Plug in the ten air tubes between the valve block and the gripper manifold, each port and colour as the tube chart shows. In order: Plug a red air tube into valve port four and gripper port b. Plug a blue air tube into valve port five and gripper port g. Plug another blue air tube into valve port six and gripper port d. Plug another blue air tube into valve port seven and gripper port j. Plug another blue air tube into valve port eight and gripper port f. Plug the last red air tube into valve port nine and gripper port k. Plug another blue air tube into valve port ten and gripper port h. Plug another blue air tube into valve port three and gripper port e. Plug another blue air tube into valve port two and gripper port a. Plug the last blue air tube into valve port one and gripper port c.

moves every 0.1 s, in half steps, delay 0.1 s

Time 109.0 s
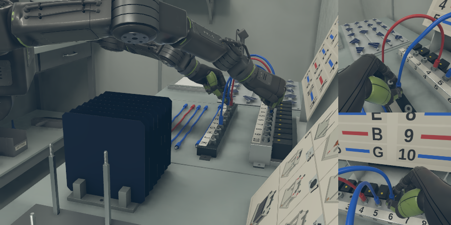C518 R572570499523579557593499464000t518537624i516557625m507545563r489543556l478542551e484510431 L545577528554580473447507415000t515464624i516443626m507455562r490457556l478458551e452537575

hold
hold
hold
R494502502494500490500t500515494 L498502502498500502500
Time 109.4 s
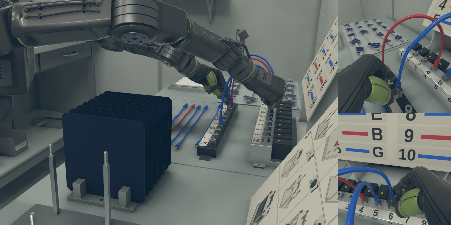C518 R572570499523579557593499464000t518537624i517557625m507545563r489543556l478542551e484510431 L545577528554580473447507415000t515464624i516443626m507455562r490457556l478458551e452537575

R492508502489500483500 L500508502496500506500
R492510502493500486500 L498510500
R496510502498500494500 L498510500e502498496
R496510502 L498508500
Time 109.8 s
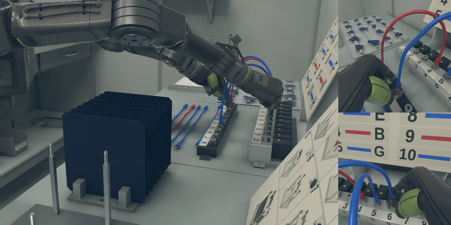C518 R572572499530579553593489464000t517537624i517557625m507545563r489543556l478542551e484512431 L545580528551581472447504415000t515464624i516443626m507455562r490457556l478458551e452537574

R496508502 L498506502
L496504502
hold
Lt501487495i502512496
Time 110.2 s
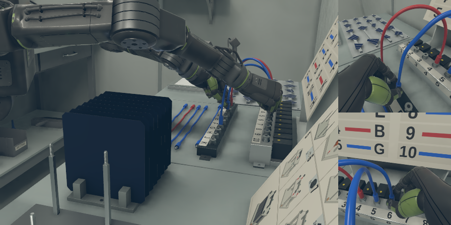C518 R572573499530579553593489464000t517537624i517557625m507545563r489543556l478542551e484513431 L545581528552581472447504415000t516464624i516443626m507455562r490457556l478458551e452537574

Lt501488496
Lt501486495i502514495
Lt501484494i502516494
Rt501518493i503480491 Lt502479491i504522491m500500501
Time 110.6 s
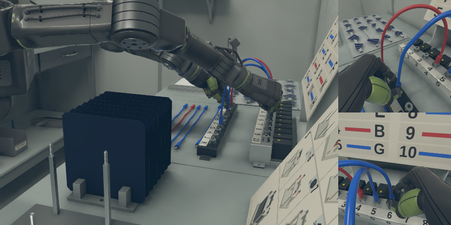C518 R572574499530579553593489464000t517537624i517557625m507545563r489543556l478542551e484513431 L545581528551581472447504415000t516463624i516443626m507455562r490457556l478458551e452538574

Rt502528486i505470484m500500501l501499501 L498500500t503470485i506531484r500500501
R498502500t503532484i506467482 L498502500t504467483i507535481
R498504500i506467481 L498504500t504467483
R498508502e502504510 L496506500i507535480
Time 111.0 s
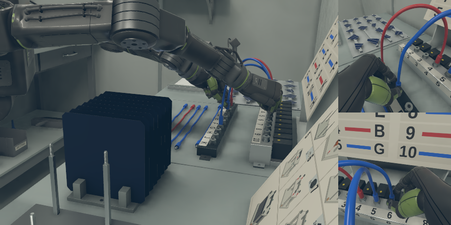C518 R572574499530579553593489464000t517538623i517557625m507545563r489543556l478541551e484513431 L545581528552581472447504415000t516462623i516443626m507455563r490457556l478458551e452538574

R498510502m500500499l500501500e500502508 L498510500r500500499
R498512500e502506508 L498512500
R498514500 L498512498
R498512500 L498510500
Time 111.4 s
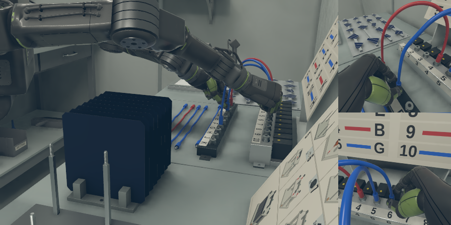C518 R572575499530579554593489464000t517538623i517557625m507545563r489543556l478542551e485513432 L545582528552581472447504415000t516462623i516443626m507455563r490457556l478458551e452538574

L498510500
hold
hold
hold
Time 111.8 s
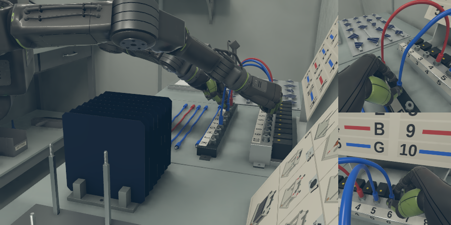C518 R572575499531579554593489464000t517538623i517557625m507545562r489543556l478542551e485514432 L545582529552581472447504415000t516461623i516444626m507455563r490457556l478458551e452539574

R498512500 L498510498
R498518500 L498516498
R498522500 L498520498
R498526498 L498524498
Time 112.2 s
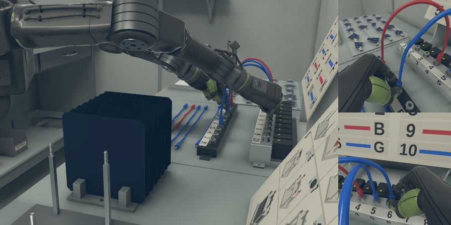C518 R572575499531579554593488464000t518538623i517557625m507545562r489543556l478542551e485514432 L545583529552580472447505415000t516461623i516444626m507455563r490457556l478458551e452539574

R496530500 L498528498
R496532500 L498530496
R496526500 L500524496t503470485i507535480m500500499
R498522500t500531484i506466481 L500520496
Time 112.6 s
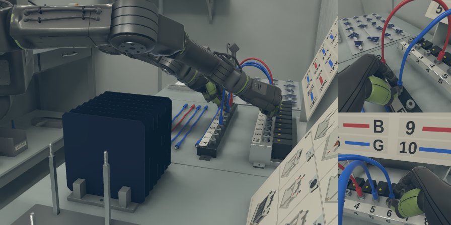C518 R572577499531578554592488464000t519538623i517557625m507545562r489543556l478542551e485516432 L545584529553580472448505415000t517461623i516444626m507455563r490457556l478458551e451540573

R498518502 L500514496
R498512502 L502508496
R498508500 L502504496
hold
